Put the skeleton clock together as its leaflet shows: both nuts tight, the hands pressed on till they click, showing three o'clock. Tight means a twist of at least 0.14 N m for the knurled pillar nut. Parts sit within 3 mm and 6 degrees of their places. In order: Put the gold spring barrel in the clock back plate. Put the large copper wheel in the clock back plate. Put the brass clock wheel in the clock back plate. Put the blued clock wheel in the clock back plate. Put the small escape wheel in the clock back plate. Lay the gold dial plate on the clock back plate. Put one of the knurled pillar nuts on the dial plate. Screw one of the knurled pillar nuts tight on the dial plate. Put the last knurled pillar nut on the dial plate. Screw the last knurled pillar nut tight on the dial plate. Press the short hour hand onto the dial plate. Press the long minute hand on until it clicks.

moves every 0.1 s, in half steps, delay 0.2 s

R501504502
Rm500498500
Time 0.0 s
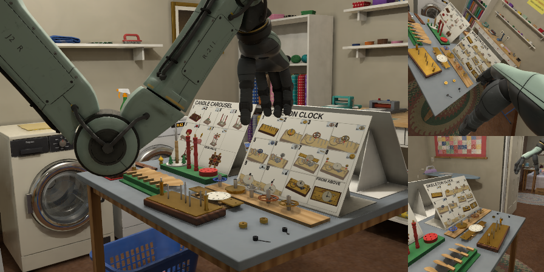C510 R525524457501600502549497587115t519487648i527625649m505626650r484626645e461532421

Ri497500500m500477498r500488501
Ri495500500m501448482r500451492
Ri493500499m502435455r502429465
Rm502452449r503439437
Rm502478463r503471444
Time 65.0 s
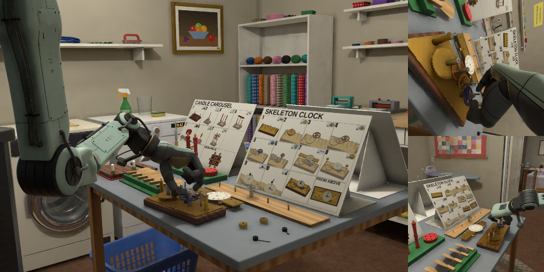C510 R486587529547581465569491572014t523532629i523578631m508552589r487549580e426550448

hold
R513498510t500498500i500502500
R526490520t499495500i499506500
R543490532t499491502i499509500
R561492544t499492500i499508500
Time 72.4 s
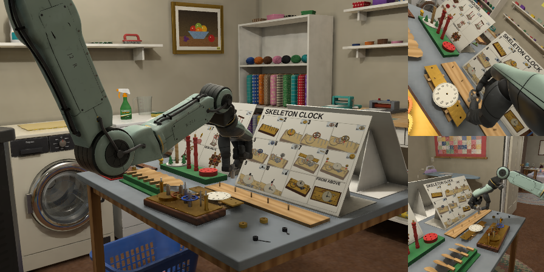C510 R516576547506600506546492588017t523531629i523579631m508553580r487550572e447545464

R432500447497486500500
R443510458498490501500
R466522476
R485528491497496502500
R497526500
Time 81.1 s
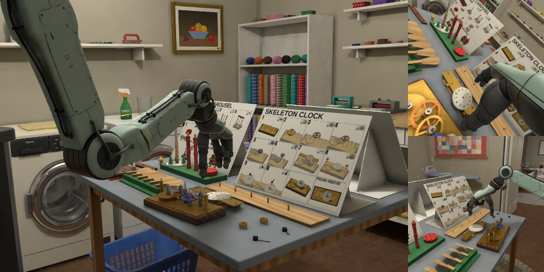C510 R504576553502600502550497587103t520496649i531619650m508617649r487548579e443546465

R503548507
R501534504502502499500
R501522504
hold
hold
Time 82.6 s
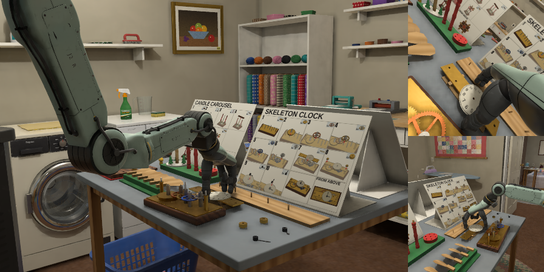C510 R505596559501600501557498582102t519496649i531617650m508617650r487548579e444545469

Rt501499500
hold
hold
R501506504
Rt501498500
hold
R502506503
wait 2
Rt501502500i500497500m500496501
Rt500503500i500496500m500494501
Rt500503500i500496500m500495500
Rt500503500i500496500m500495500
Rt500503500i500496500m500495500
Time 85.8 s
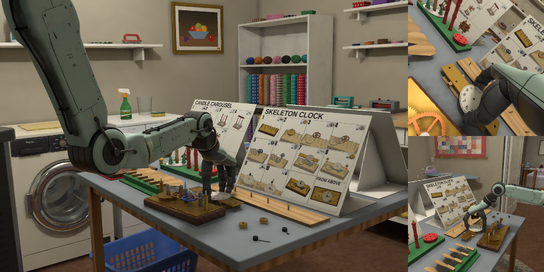C510 R505596559501600501557498582077t520507649i531602650m508602650r487549572e444545469

R501500502t500516500i499493500m500492499
R501502502t500513499i499491499m500491499r500501498
R502498503t500513498r500501499
R504490505t500514498i500491499m500489498
R504482505t500516498m500489498
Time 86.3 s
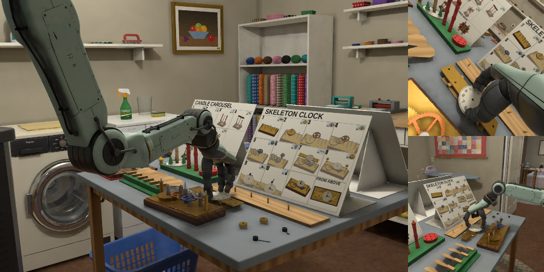C510 R505595559501600502557498582060t520517649i530594650m508597650r487551568e444545469

R502482503
R502490503
hold
hold
hold
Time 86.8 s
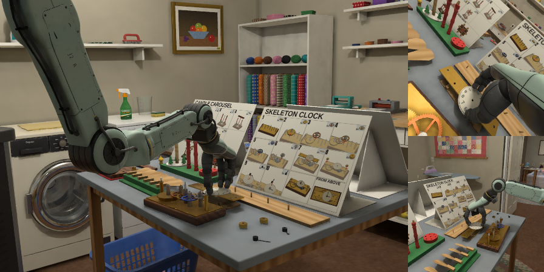C510 R505591559501600501557498582060t519516649i531593650m509596650r487551568e444545469

R500488503
R496472498
R486460488501498502500
R473454476501496502500
R460452463500494500500
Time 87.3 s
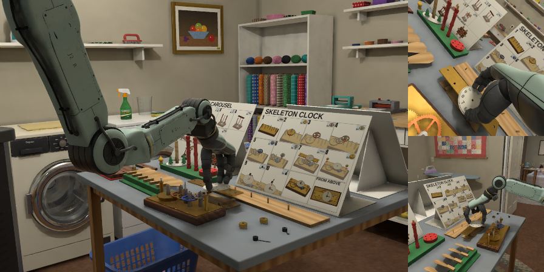C510 R504586558501600502556498583060t519516649i531593650m509595650r487551568e444545469

R448454454498492501500
R443458451500492503500
R443462451500494503500
R444476453498494501500
R451494458498494501500
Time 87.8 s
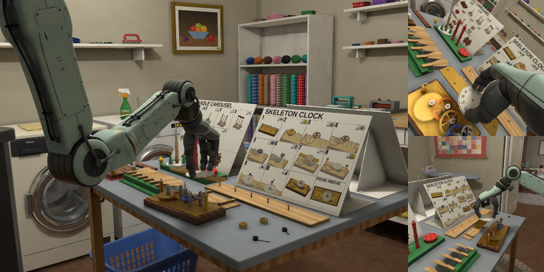C510 R491573547501600503551497586060t519516649i531593650m509595650r487551568e437548460

R469512474
R488524492
R500524500
R504518502500500503500
hold
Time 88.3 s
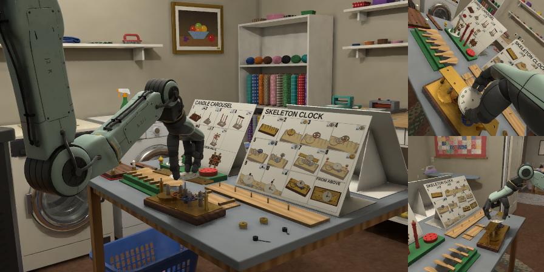C510 R481574539501600503549497587060t519516649i531593650m509595650r487551568e429550450

hold
hold
hold
R501506502
R501508502
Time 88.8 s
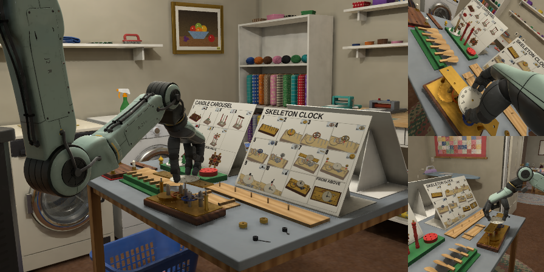C510 R482575539500600503549498587060t519516649i531593650m509595650r487551568e429550449

R501508502
R501508502
R502510503
R502510503
R501508502
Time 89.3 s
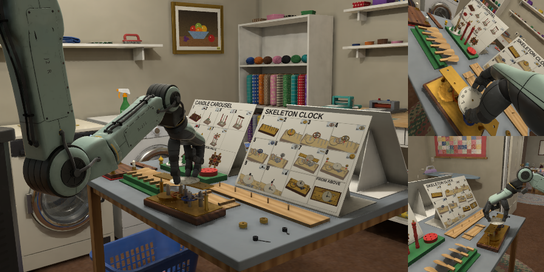C510 R482576539500600503549498587060t519516649i531593650m509595650r487551568e429550449

R501508502
R501508502
R501508502
hold
hold
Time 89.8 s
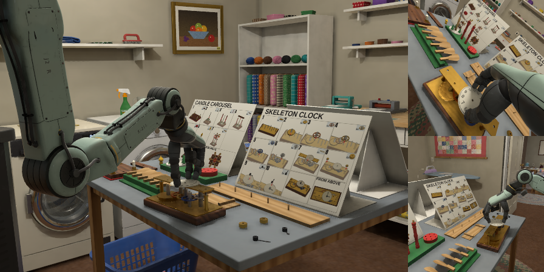C510 R482578539500600503549498587060t519516649i531593650m509595650r487551568e429550449

hold
hold
hold
R500500500
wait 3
R502508503
R501512504
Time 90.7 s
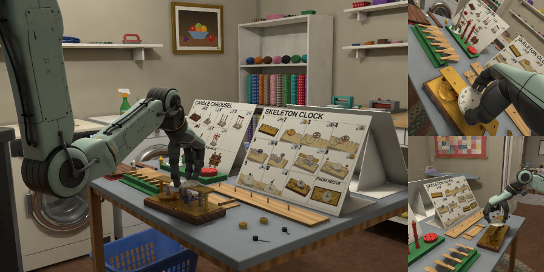C510 R482578538500600503549498587060t519516649i531593650m509595650r487551568e428550448

R500512503
R501514502
R501512502
R502508503
hold
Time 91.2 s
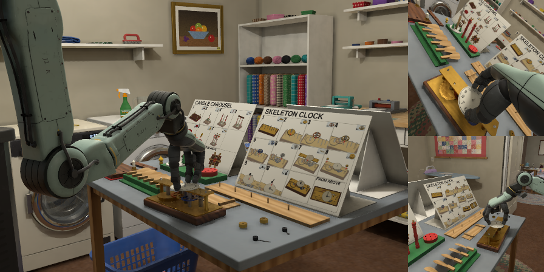C510 R482581539500600502549498587060t519516649i531593650m509595650r487551568e428550448

R501504502
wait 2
R501506502t501515498i499495499m499492498
Rt501504499i499503500m500500499r500499505
Rt500493500i500512500m500509500r500497508
Rt500489500i500514500m500512500r500499507
Rt500487500i500515500m500513500r500499507
Rt500489500i500506500m500506500r500500505
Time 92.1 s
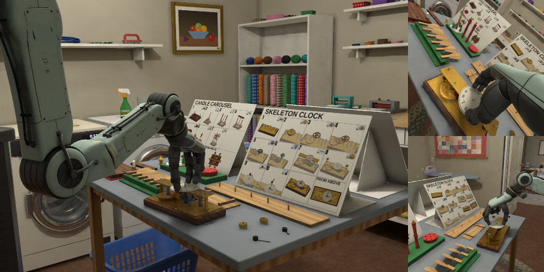C510 R482581539500600503549498587061t519516649i530595650m508597649r487550572e428550448

Rt501496500
Rt501500500i500499500m500499500
Rt500503500
hold
R502500503
R502492503
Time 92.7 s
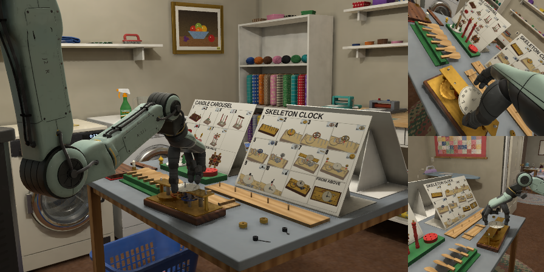C510 R482582539500600503549498587085t520504649i531608650m508608650r487549580e428550448

R502482503
R501474502
R501468502
R501464502
R501472502
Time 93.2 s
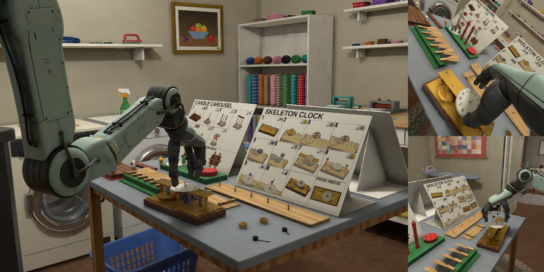C510 R482576539500600503549498587085t519504649i531608650m508608650r487549580e429550449

hold
R502502503
hold
hold
Ri500501500m500499500
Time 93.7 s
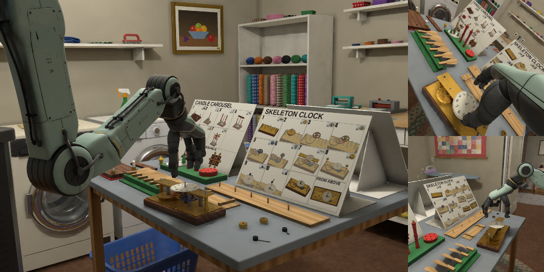C510 R482571539500600503549498587085t519504649i531608650m508608650r487549580e430549451

Rt500496501i497505501m499486498
Rt500490500i493512500m498463480
Rt500485499i492514499m499449453
Rt500487498i492511498m500462447
Rm501482462
hold
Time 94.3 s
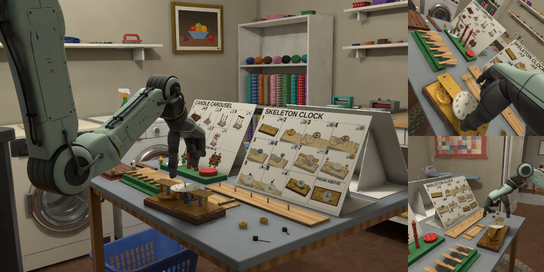C510 R482571539500600503549498587081t519492649i523622650m506561617r487549580e430549451

Rm501499494
hold
hold
hold
R501496502e487496480
R501484502e487482480
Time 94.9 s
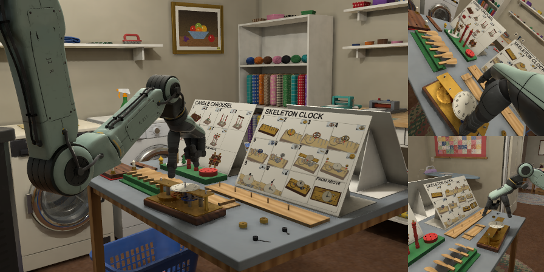C510 R482571539500600503549498587082t519487647i520624649m508553589r487549580e430549451

R502472503e487468480
R502462503e488462482
R501452502e490462485
R501456502e489464483
R502468503e487464480
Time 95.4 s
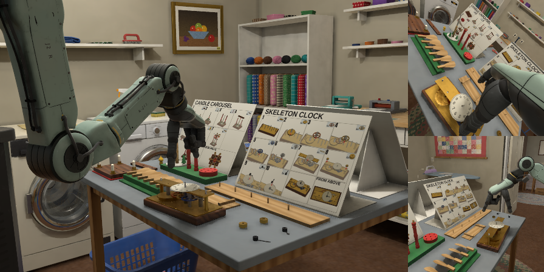C510 R482562538500600503549498587082t519487647i520624649m508553589r487549580e430543451

R502470503e485462478
R501464502e487462480
R501464502e485464478
R501466504e487464480
R501466504e485464478
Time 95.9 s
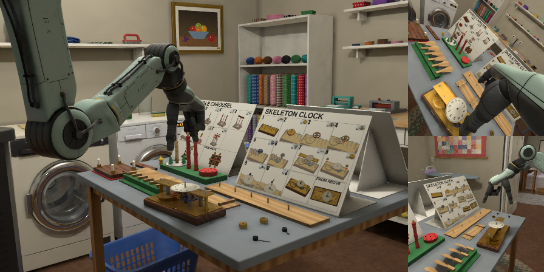C510 R482550538500600503549498587082t519487647i520624649m508553589r487549580e431532452

R501468502e484464477
R501470502e484464477
R502476503e483464475
R502490503e482474474
hold
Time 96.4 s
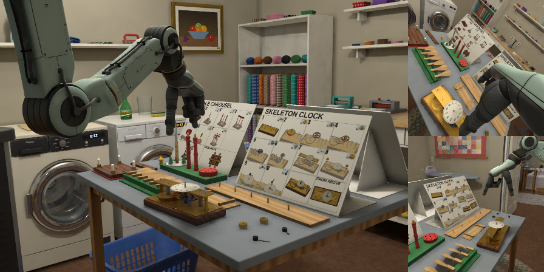C510 R482540538500600503549498587082t519487647i520624649m508553589r487549580e431521452

hold
hold
hold
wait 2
R510512497502500499500t500506501i499498500
R522522490505500496500t500509501i499495501
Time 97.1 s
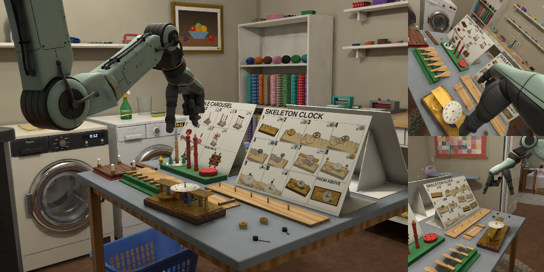C510 R482539538500600503549498587082t519487647i520624649m508553589r487549580e430518451

R536534481509500493500t500511501i500492501
R547544475514498489500t500511500i500493500
R557556469519498485500t500511500i500495499
R565564466522498483500t500511500i500497498
R568570463519498482500t500510498i500496499
